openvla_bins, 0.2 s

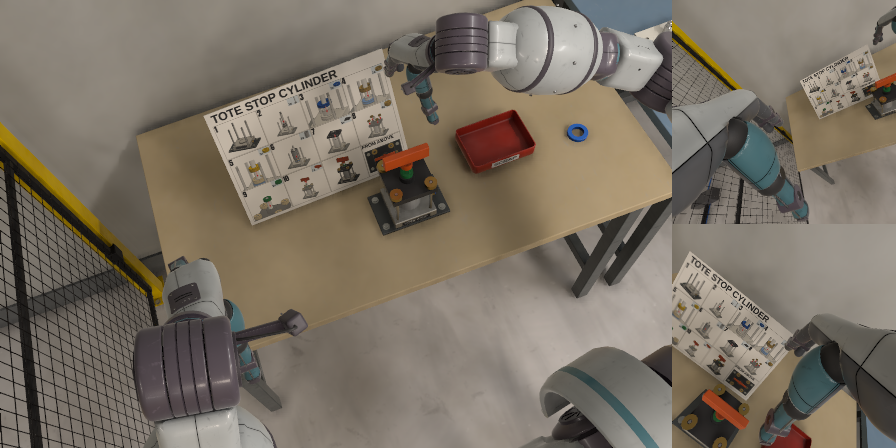R 148 -258 1236, 13 44 89, -49 -75 45, 119, tips 21 -13 152, 30 130 154, 6 130 154. L -139 126 807, 12 44 89, 49 75 -44, 119, tips 21 14 152, 30 -130 154, 6 -130 154. Base. Camera 1350, -12 -45 -89

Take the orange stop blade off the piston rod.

128 128 128 128 128 128 255 128 128 128 128 128 128 128 128 128 128 128 128 128 128 128 255 128 128 128 128 128 128 128 128 128 125 141 133
